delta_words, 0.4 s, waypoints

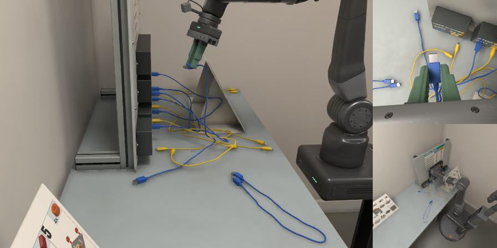R 23 286 1112, -35 92 -19, -49 0 87, 15. Base. Camera 613, 1 40 92, 100 -2 0

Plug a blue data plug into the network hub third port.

R left 19 down 11 away 114 cw 12 close 15 B500500500
